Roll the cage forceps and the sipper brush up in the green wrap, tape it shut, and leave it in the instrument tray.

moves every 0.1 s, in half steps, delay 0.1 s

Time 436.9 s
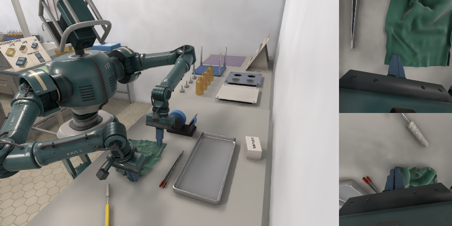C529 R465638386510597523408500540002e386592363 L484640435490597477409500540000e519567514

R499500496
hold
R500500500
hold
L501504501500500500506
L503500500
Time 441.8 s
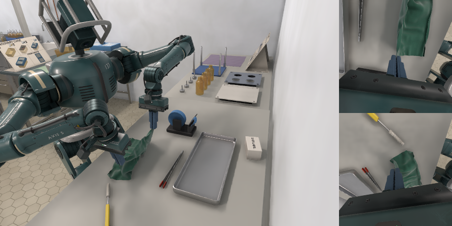C529 R454617389510597523408500540002e378584361 L477618441492598483409500540001e516555516

R473458509 L470456511
R474456507 L470452511
R474456510 L471452513
R474460510 L475458512
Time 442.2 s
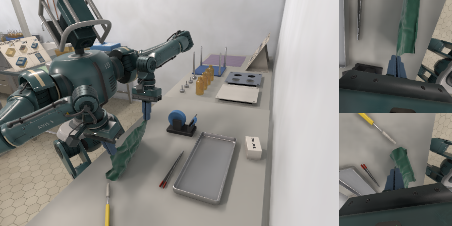C529 R449609391510597523408500540002e374581361 L471610443492598483409500540001e515550516

R476464509 L477462510
R478466509 L477466507
R478464509 L476464506
R477466507 L477466507
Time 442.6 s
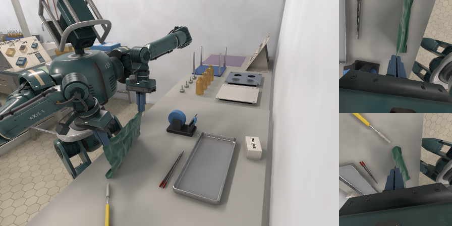C529 R444602392510597523409500540002e372578361 L467602445492598483409500540001e513546516

R476464509 L478466509
R477464510 L478464509
R478466509 L481464509
R486480505 L488478505
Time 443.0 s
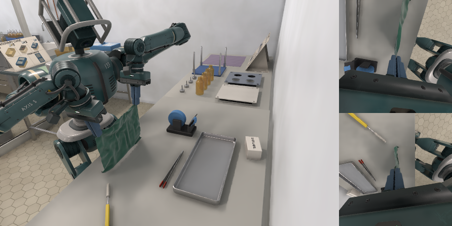C529 R439594394510597523408500540002e370575361 L462594446492598483409500540001e511542516

hold
L500500500
R500500500
hold
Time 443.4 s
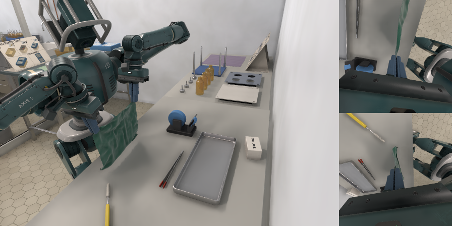C529 R438594394510597523408500540002e369575361 L462594447492598484409500540001e511541517

hold
hold
hold
hold
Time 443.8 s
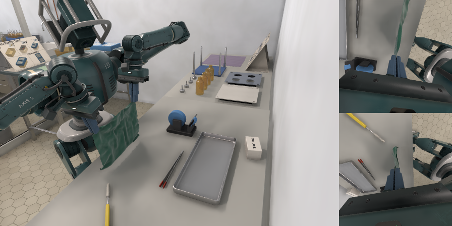C529 R438594394510597523408500540002e369575361 L462594447492598484409500540001e511541517

hold
hold
hold
hold
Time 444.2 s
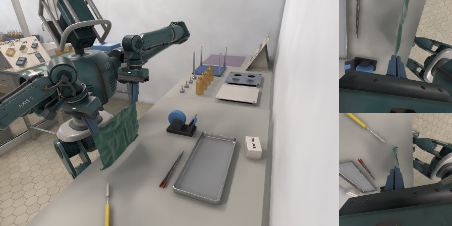C529 R438594394510597523408500540002e369575361 L462594447492598484409500540001e511541517

hold
hold
hold
hold
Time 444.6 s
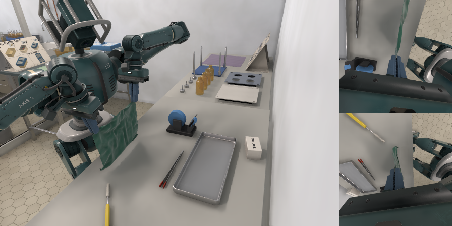C529 R438594394510597523408500540002e369575361 L462594447492598484409500540001e511541517

hold
hold
hold
hold
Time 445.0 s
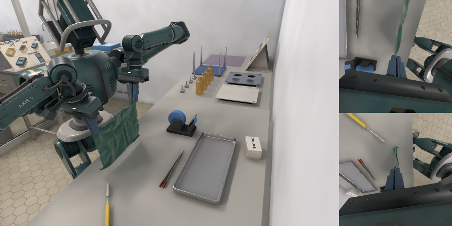C529 R438594394510597523408500540002e369575361 L462594447492598484409500540001e511541517

hold
R493508504 L493510504e496496501
R486518505e479504500 L485518508
R481524506e474504502 L481524509
R484524503 L485524508
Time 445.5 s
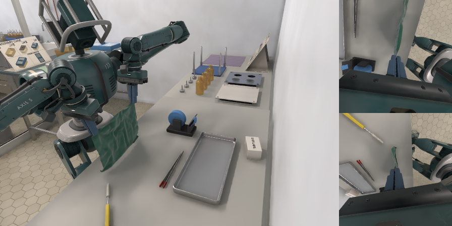C529 R436597395510597523408500540002e366575361 L459597448493598483409500540001e510541516

R499528499 L500530500
R513532491 L515532492
R522534488 L522534491
R525534488 L523534490
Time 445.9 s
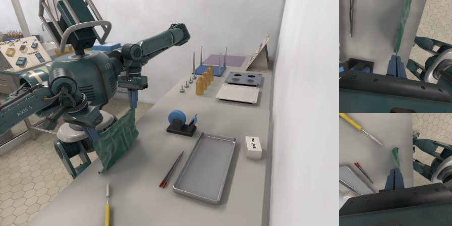C529 R437603394510597523408500540002e366578361 L461603447492598484409499540001e512544516

R529534487 L526536487
R533534486 L529536484
R535534485 L535538485
R535534485 L536538483
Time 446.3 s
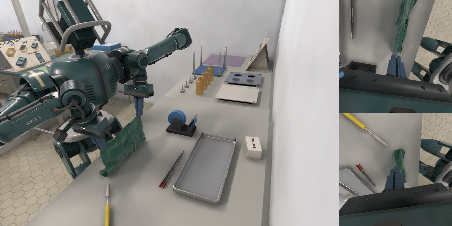C529 R444610391510597523408500540002e370581361 L467611444492598484409499540001e514549515

R535536485 L536536483
R535538485 L536534483e507516499
R535536485 L538534485
R535536485 L536532483
